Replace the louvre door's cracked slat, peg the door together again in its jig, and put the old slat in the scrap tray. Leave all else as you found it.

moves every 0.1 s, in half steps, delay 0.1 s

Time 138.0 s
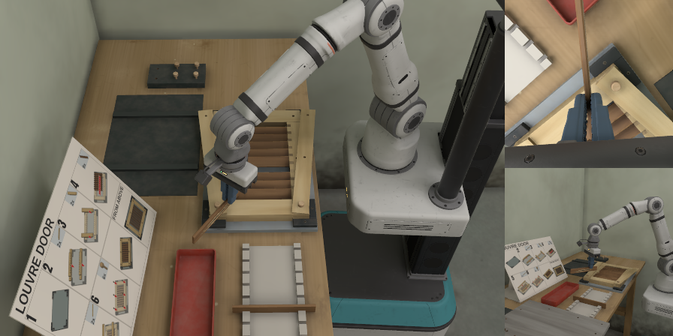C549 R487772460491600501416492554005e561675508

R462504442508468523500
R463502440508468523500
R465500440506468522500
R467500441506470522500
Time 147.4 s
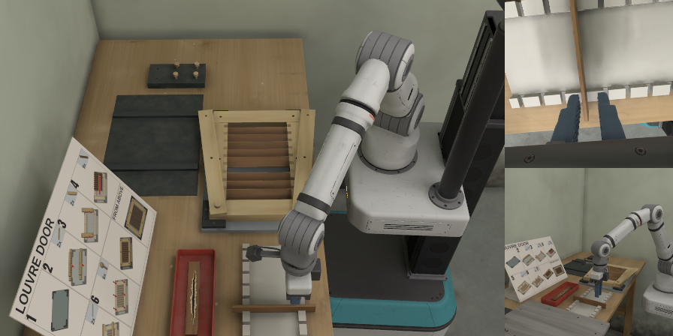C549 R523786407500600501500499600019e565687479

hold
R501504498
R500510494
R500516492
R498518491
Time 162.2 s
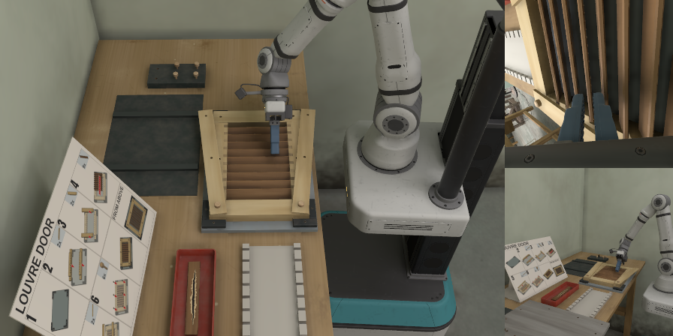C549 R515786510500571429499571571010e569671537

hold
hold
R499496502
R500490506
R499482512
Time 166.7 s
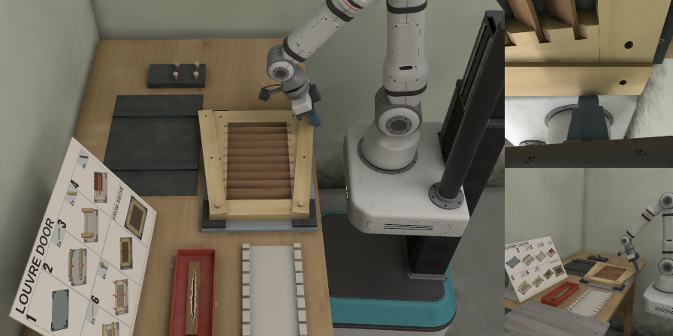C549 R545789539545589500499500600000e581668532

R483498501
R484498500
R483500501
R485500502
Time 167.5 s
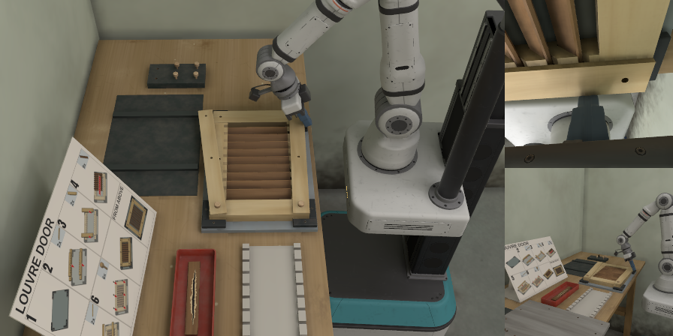C549 R539789539545589500499500600000e576669533

R500500500
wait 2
R498500501
R496500501
hold
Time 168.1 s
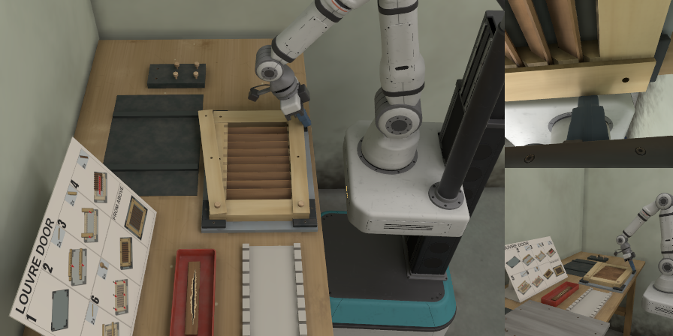C549 R538789539545589500499500600000e575669533

R496500499
R496500499
R494500500
hold
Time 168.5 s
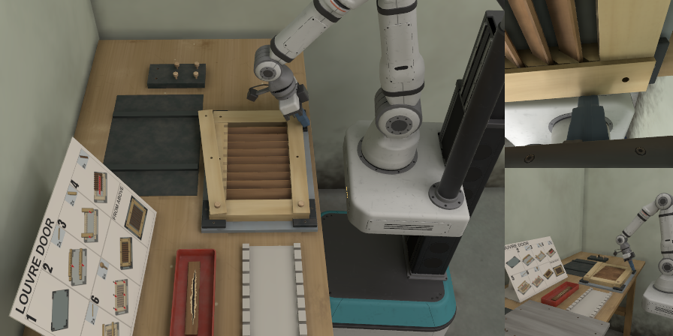C549 R538789539545589500499500600000e574669533

hold
hold
R504496501
R508492502
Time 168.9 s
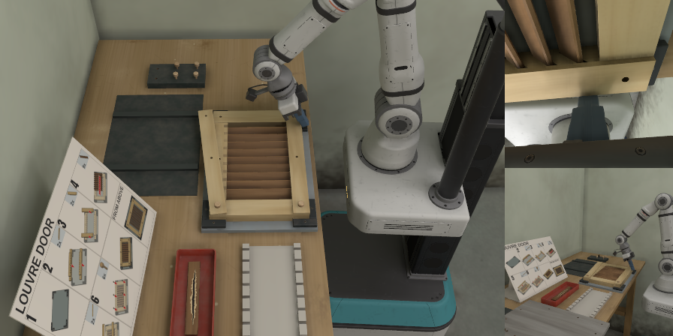C549 R537789539545589500499500600000e574669533

R508484502
R506476502
R500464500
R496458499
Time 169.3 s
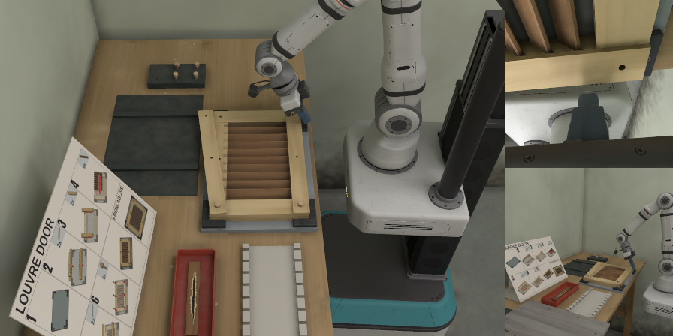C549 R538786540545589500499500600000e577669533

R482464497501500502500
R469476498500500506500
R446490499501500513500
R427498500500500516500
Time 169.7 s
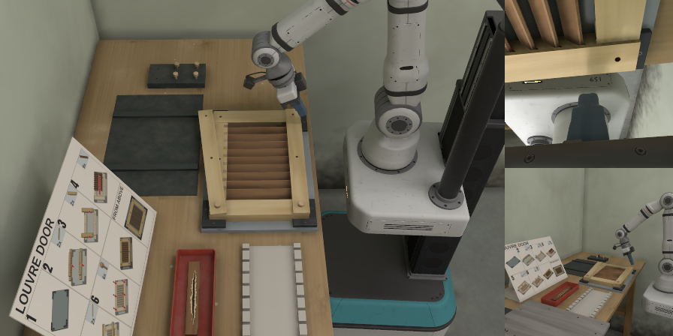C549 R534779539542591500499500600000e581668532

R408504501501500519500
R399508505500500521500
R398508507500500523500
R398508507500500523500
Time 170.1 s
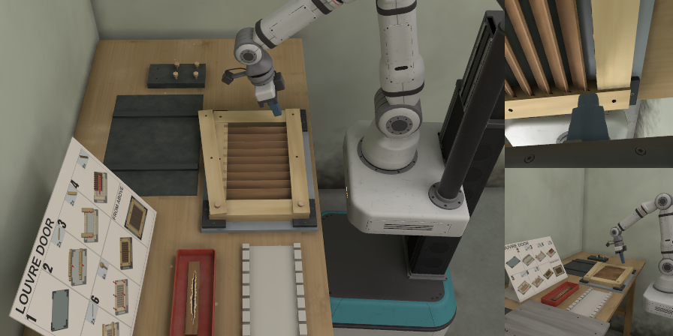C549 R516780540530595501499500600000e574669533

R396504506500500523500
R395504504500500523500
R401502504500500523500
R412504502500500521500
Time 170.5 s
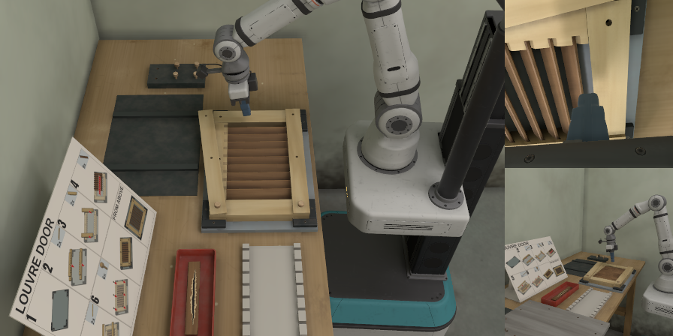C549 R495781541515599500499500600000e564672533

R423504501500500516500
R432504500500500515500
R446502501501500513500
R458500501499500510500
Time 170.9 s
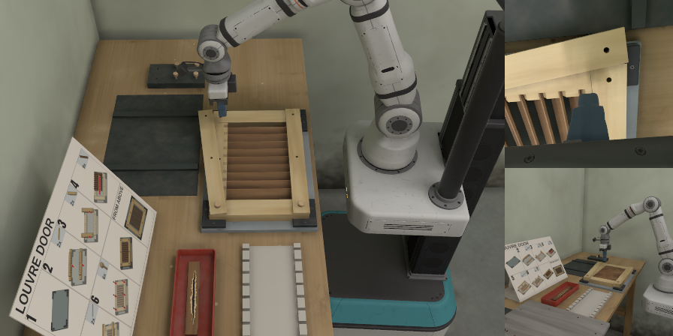C549 R480782541504600500499500600000e557675534

R473500501500500506500
R479500500500500506500
hold
R498500501
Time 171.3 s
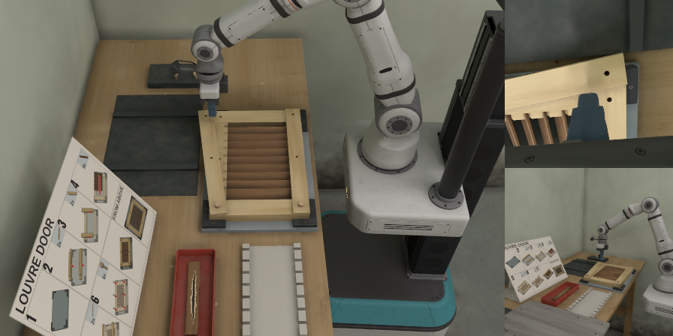C549 R474782541499600501499499600000e554676534

hold
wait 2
R494500498
R488500497
R478502496
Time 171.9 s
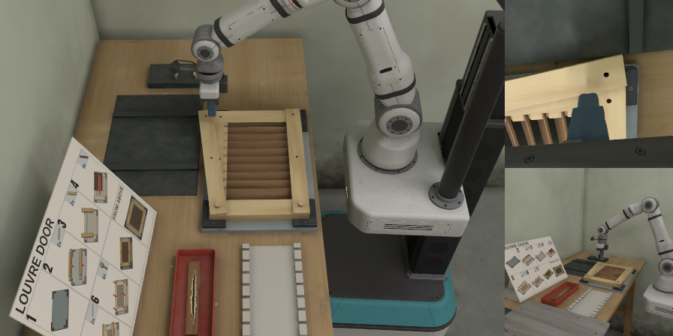C549 R474782541499600501500499600000e554676534

R472502496
R462504496
R454506493
R457510492
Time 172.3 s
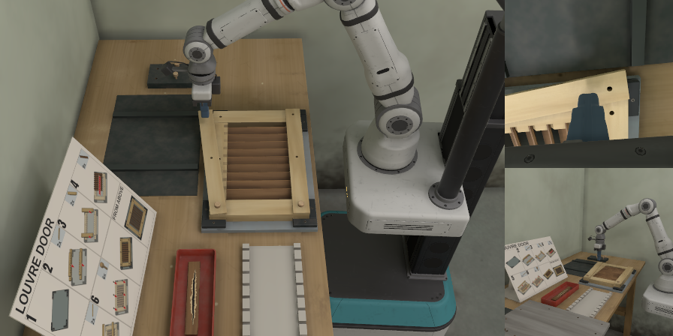C549 R468782541499600501499499600000e549678534

R465512492
R478514496
R486516498
R494520498
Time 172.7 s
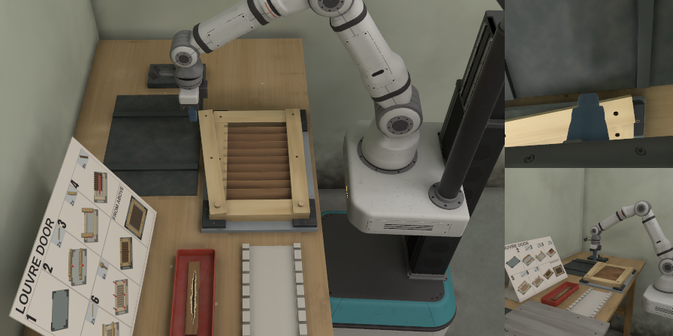C549 R461785539500600501500499600000e542682534

R498520499
R500520500
R500516500
R501510498
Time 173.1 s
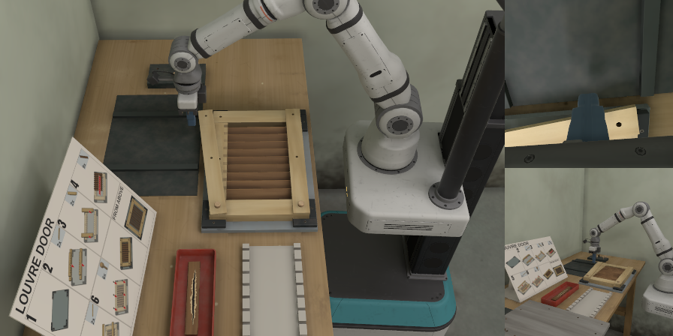C549 R460789539499600501500499600000e540683534

hold
hold
hold
R506500502
R514500502
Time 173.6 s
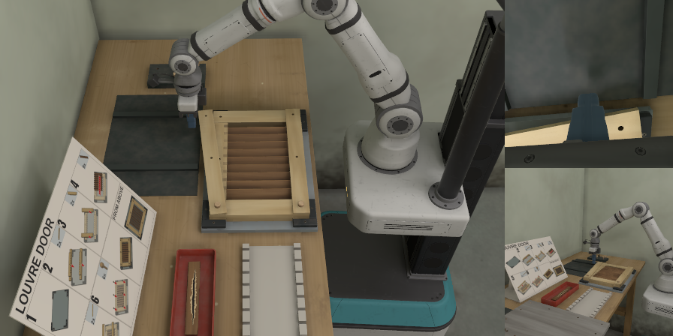C549 R460790539499600501500499600000e540683534

R518498503
R518498501
R519498499
R517500499
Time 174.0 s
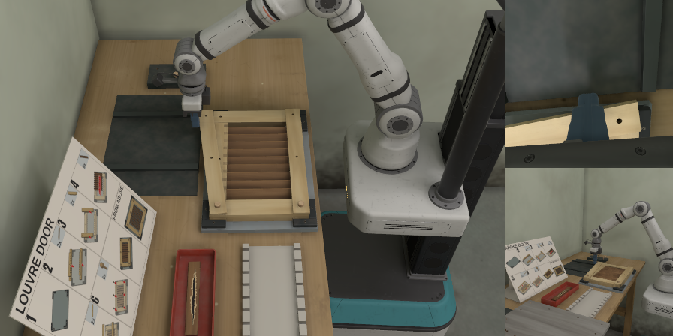C549 R463790539499600501499499600000e542682534

R517498499
R516498500
R516498500
R518500501
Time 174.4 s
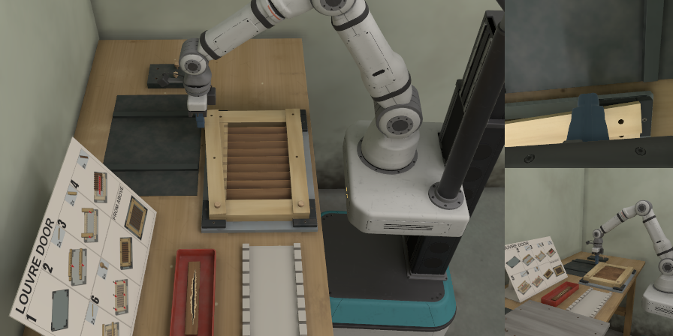C549 R467790539499600501499499600000e545680534

R516500500
R515498500
hold
R504500499
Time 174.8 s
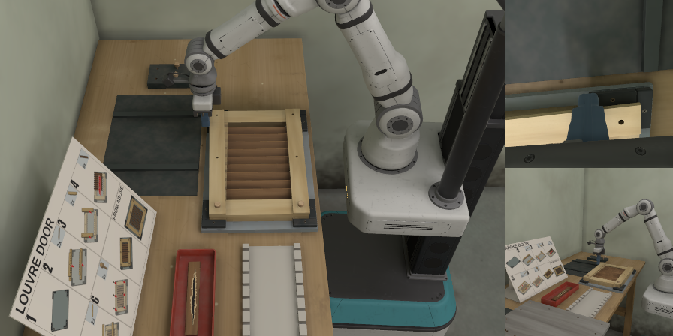C549 R470790539499600501499499600000e547679534

hold
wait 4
R502498501
R504498499
R504500499
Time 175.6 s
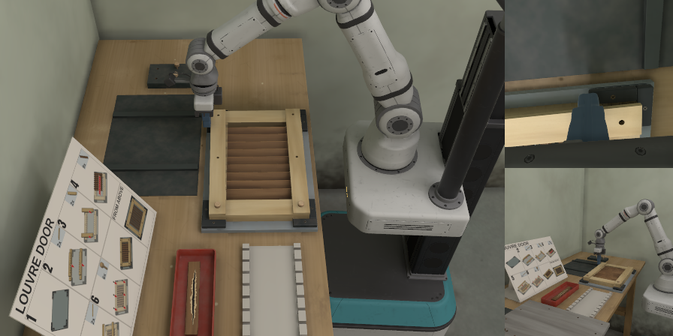C549 R470790539499600501500499600000e547679534

R504500499
R504502499
R504500499
R504500499
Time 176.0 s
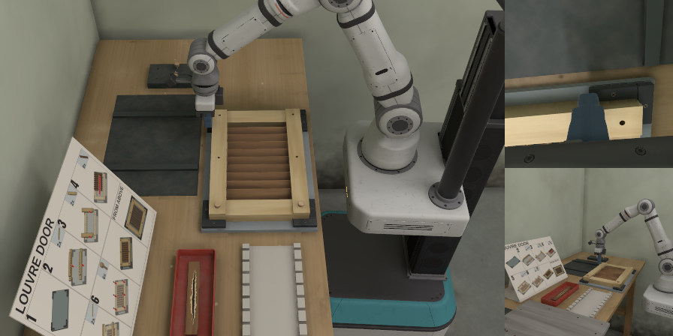C549 R471790539499600501500499600000e548679534

hold
hold
hold
R496496501
R491492502
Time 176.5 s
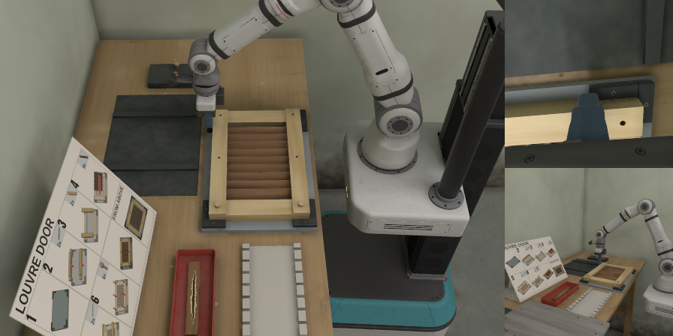C549 R472790539499600501500499600000e548678534

R492480508
R494472515500500500526
R492464527
R489468539
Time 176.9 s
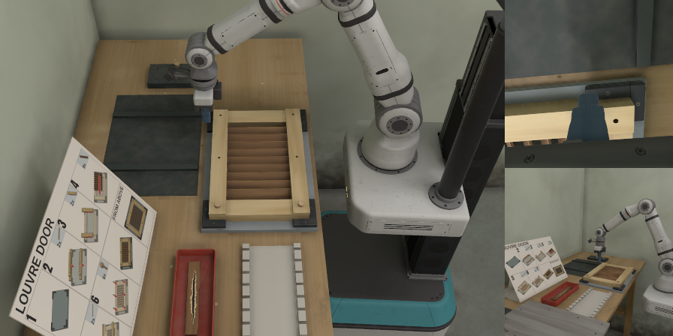C549 R470786541499600500499500600000e549678534

R486478558
R487490575
R485498591
R483502597
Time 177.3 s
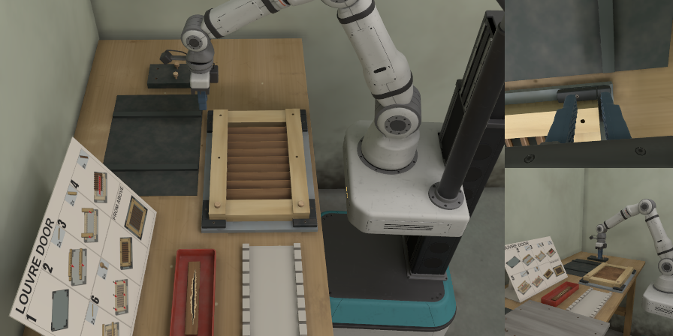C549 R467782553499600500499500600026e548679538

R484504601
R485506604
R487504606
R485500606
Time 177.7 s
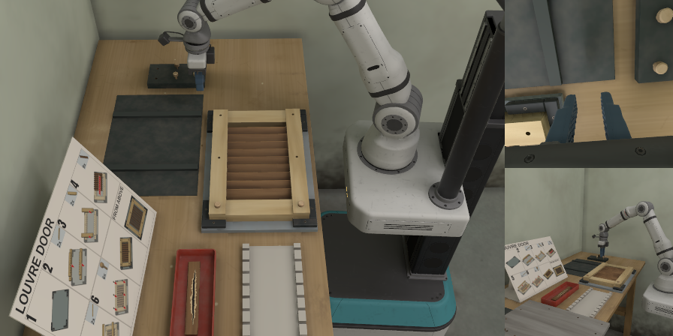C549 R464783574499600500499500600026e544682546

R485496598
R490496589
R491498576
R490500566
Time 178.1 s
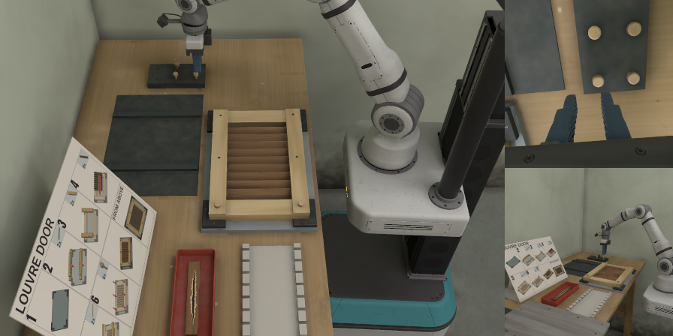C549 R462782593499600500499500600026e540687556

R488504551
R492510537
R494516527
R497520520500500500500
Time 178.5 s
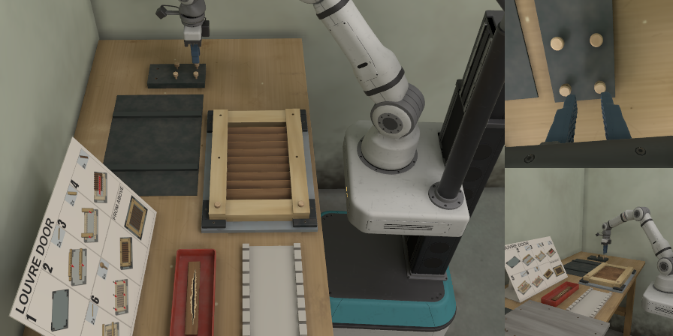C549 R460783603499600500500500600026e537691561

R498520514
R499516510
R498510506
R499504502
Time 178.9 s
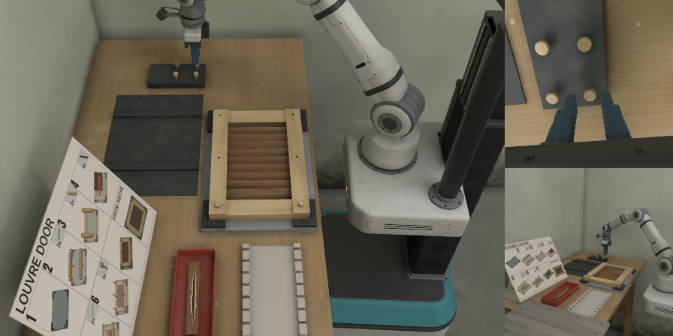C549 R459787606499600500499500600026e535694564

hold
hold
hold
R500506500
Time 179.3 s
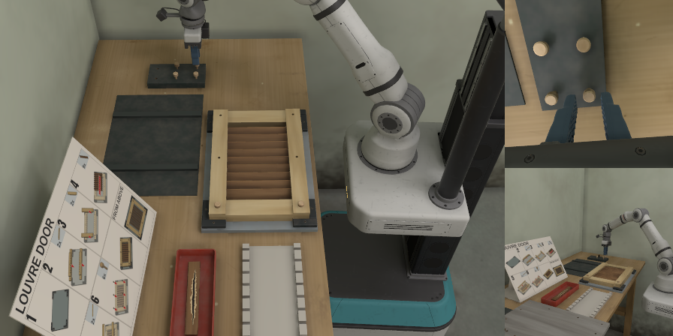C549 R459787606499600500499500600026e535694564

R500510500
R500514500
R500514500
R502514501
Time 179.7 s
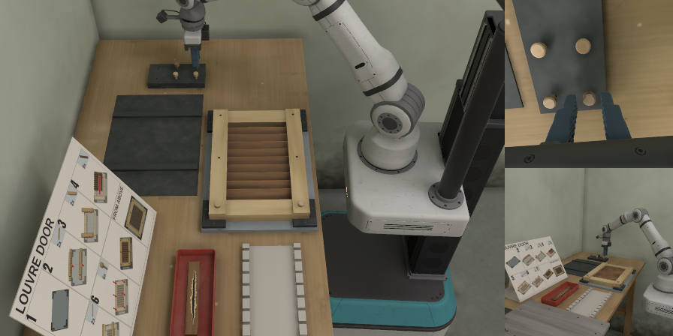C549 R459790606499600500499500600026e534694564

R502512501
R502508501
hold
hold
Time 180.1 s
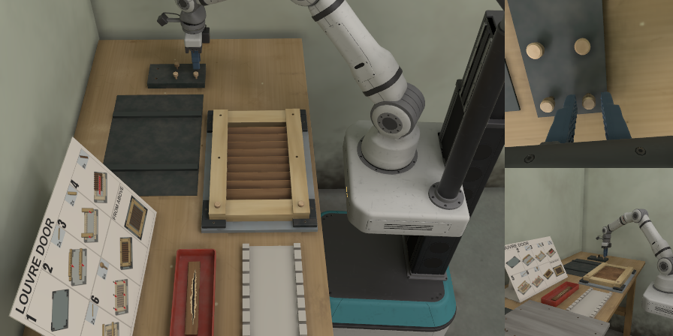C549 R459792606499600500499500600026e533695564

hold
R500500500500500500474
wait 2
R500498500
hold
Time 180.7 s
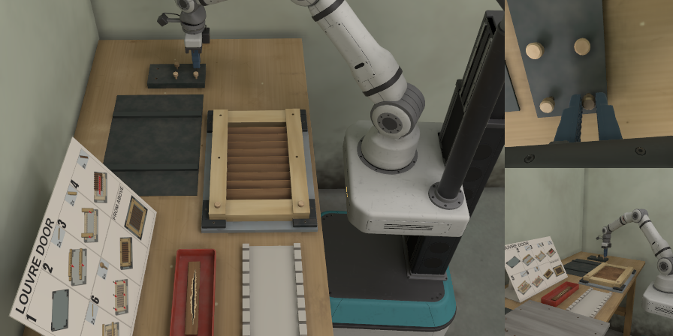C549 R459792606499600500499500600014e533695564

hold
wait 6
R500494500
R500488500
R500478500
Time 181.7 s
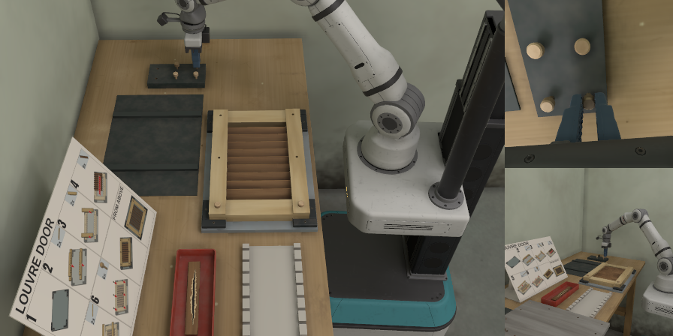C549 R459791606499600500499500600013e534695564

R498472499
R498466499
R501462498
R503456497
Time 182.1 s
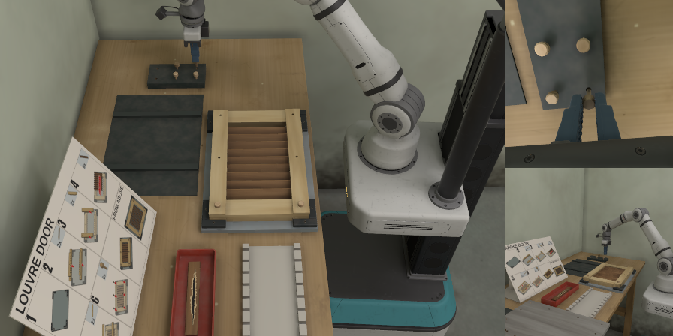C549 R459785606499600500499500600013e535694564

R504452493
R505460474
R509472453
R514486427
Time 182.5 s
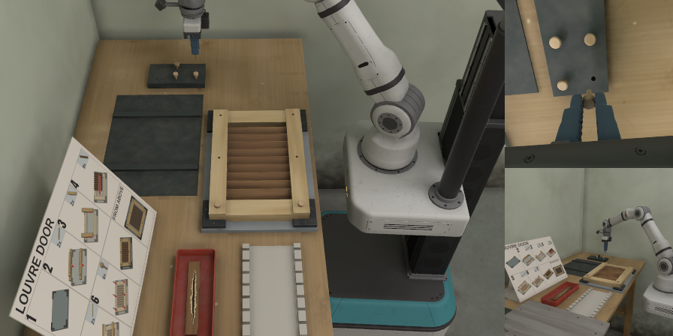C549 R460777602499600500500500600013e538691561

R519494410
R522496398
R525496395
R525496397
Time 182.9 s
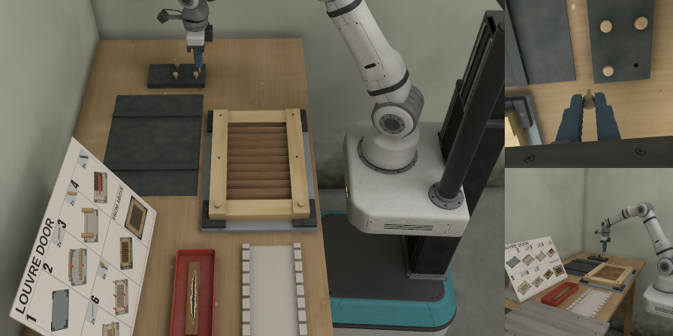C549 R464776584499600501499499600013e543684552

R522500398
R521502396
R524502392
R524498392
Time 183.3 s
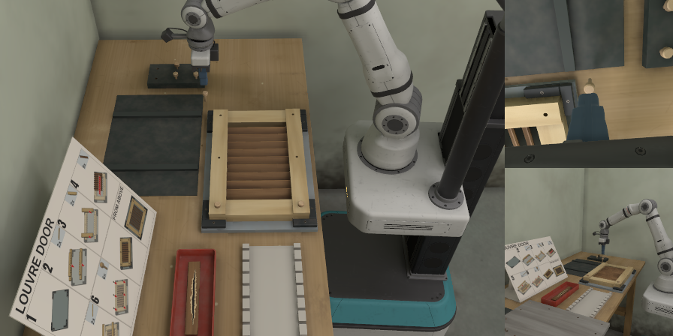C549 R468776563499600501499499600000e549679543

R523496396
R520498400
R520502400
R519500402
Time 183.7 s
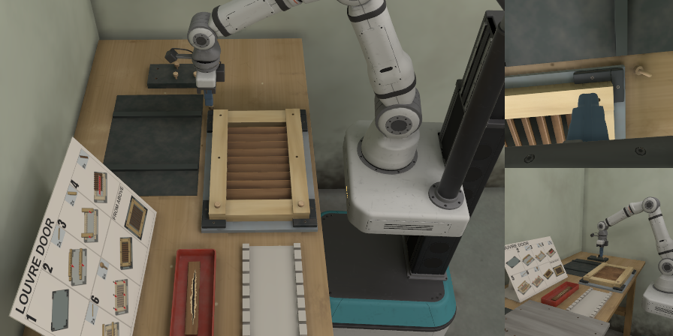C549 R473776542499600501499499600000e555675535

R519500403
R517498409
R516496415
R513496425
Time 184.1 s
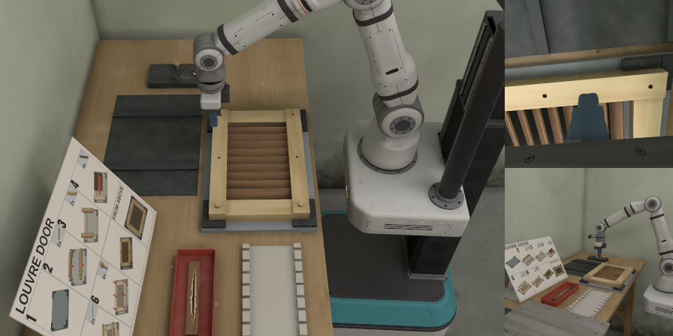C549 R476775523499600501499499600000e558674529

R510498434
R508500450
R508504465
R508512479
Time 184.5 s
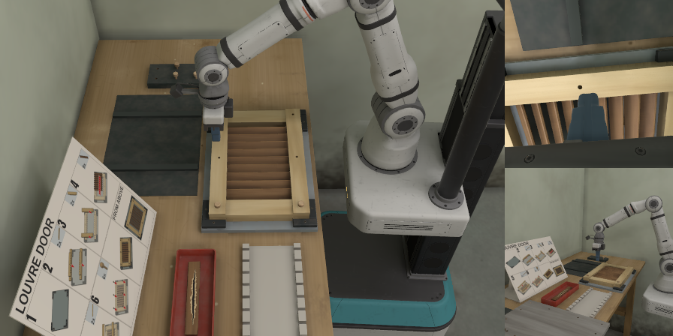C549 R478775511499600501500499600000e560674525

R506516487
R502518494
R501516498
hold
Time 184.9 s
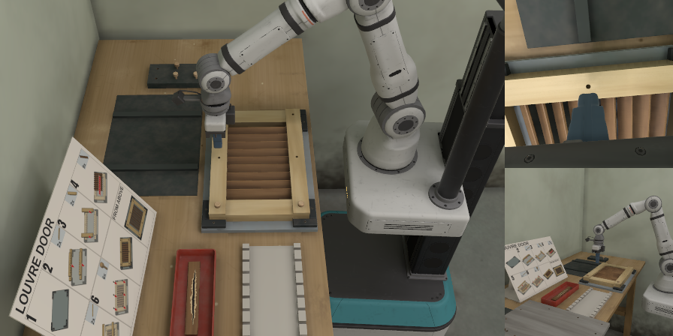C549 R479778509499600500499500600000e559674524

hold
hold
R498500508500500500526
R496500513
R495500526
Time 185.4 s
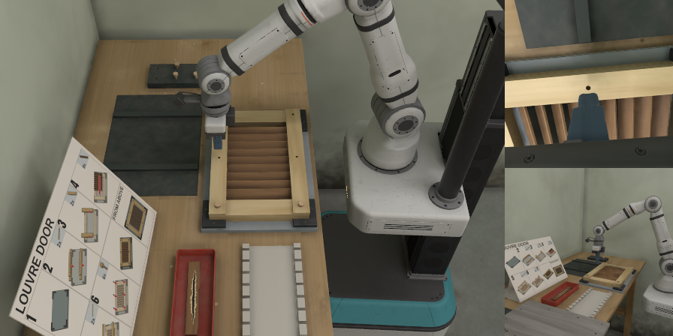C549 R479779509499600500499500600001e558674524

R493500533
R490500543
R487500553
R484500564
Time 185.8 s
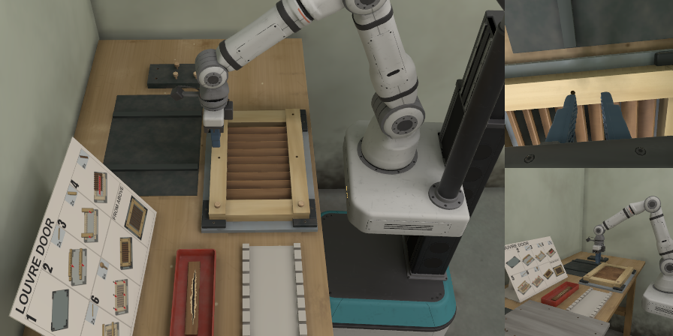C549 R478779516500600500499500600026e558674526

R483500574
R481502584
R478504592
R475506597
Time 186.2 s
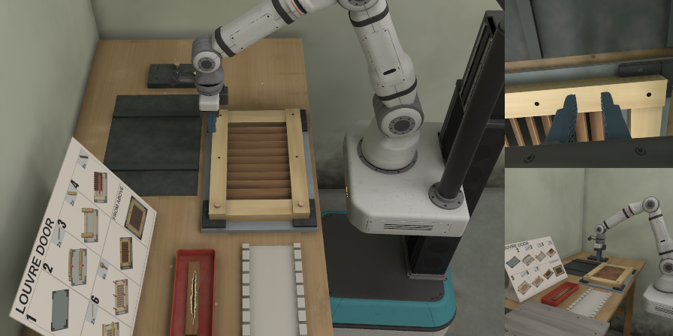C549 R474779530499600500499500600026e555675530

R474504599
R479504598
R483502599
R483502599
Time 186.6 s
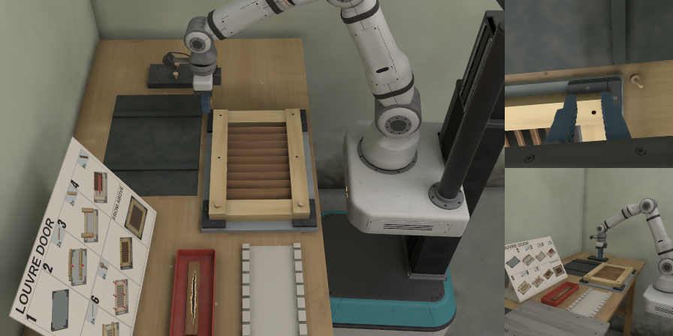C549 R470780549500600500499500600026e550678537

R480502600
R477506597
R475510595
R479510590
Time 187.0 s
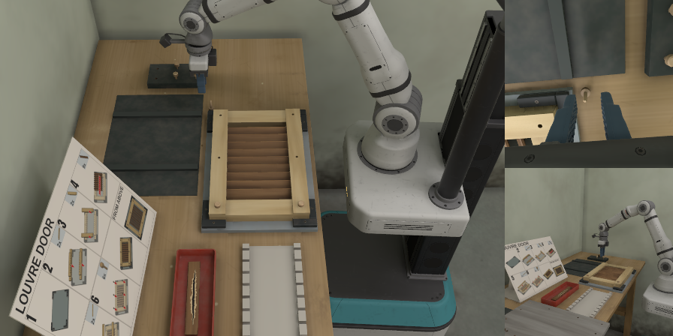C549 R465781569500600500499500600026e545681545

R483508584
R484502570
R484502558
R488506542
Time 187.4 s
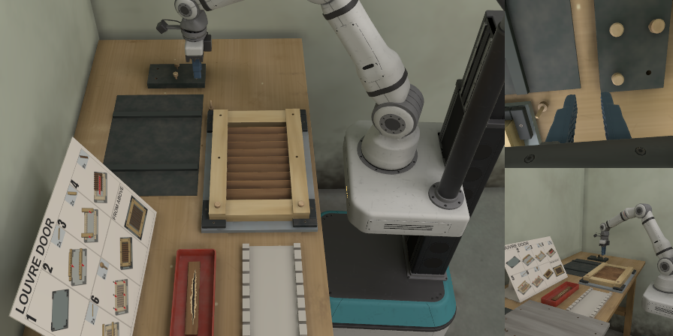C549 R462783586500600500499500600026e540686553

R492512529
R495518519
R497520512
R498518508
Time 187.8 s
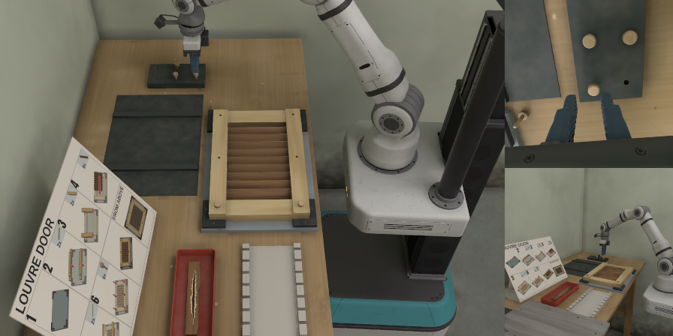C549 R459785593500600500499500600026e537690557

R499512504
R499506502
hold
hold
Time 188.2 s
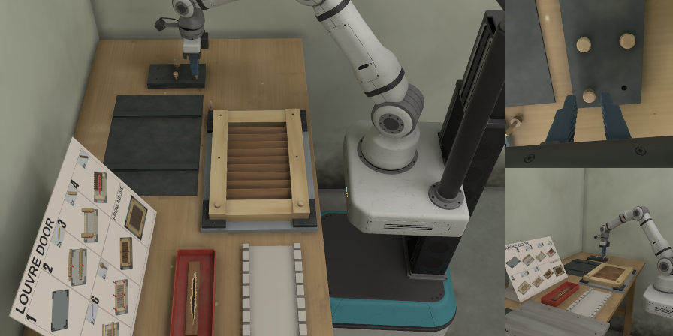C549 R459788594500600500499500600026e536691558

hold
R500504500
R499510502
R501514502
R501514502
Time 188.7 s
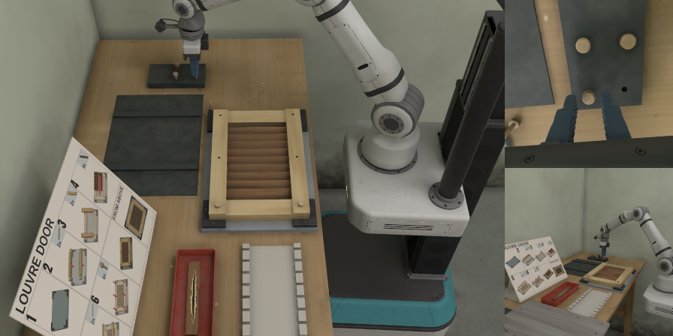C549 R459789594499600500499500600026e535691558

R502514501
R500514500
R500514500
R499512502
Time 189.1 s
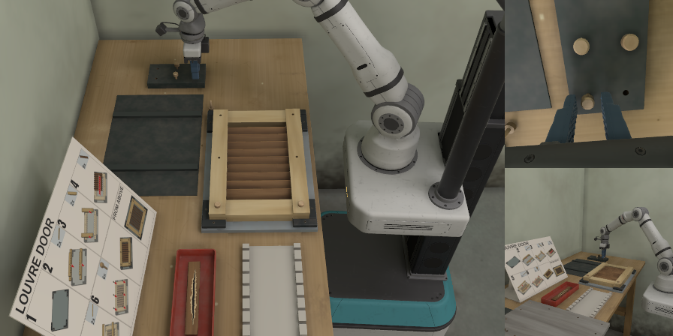C549 R459792595500600500499500600026e535692559

R501508502
hold
hold
hold
hold
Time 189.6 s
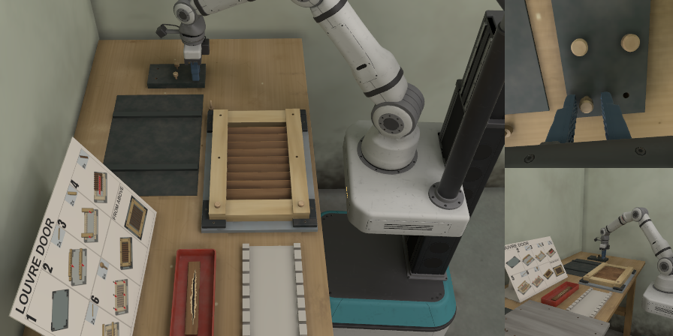C549 R459793595499600500499500600026e534692559

R501498498
R501498496
hold
R501500498
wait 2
R500500500500500500474
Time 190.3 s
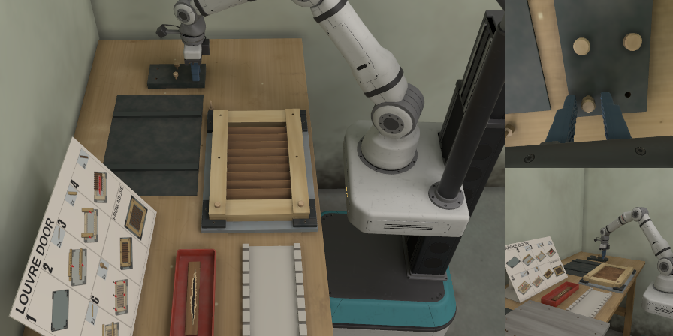C549 R459793594499600500499500600026e534692559

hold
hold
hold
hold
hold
